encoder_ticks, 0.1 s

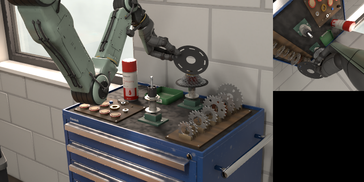R joints -36 26 111 -24 -102 -95, 635 230 247, 73 -54 -41, 11 69 -71, 0, tips 19 47 148, 31 61 150, 4 62 149, -14 52 67. Torso joints 820. Base. Camera -190 -1109 656, 42 85 -33, 89 -46 -5
1642,2349,3306,1780,892,969,0,19,47,148,31,61,150,4,62,149,-14,52,67,820,0,0,2048

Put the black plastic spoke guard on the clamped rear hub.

1608,2314,3333,1739,895,900,0,18,83,130,25,41,140,6,49,141,-14,52,67,820,0,0,2048
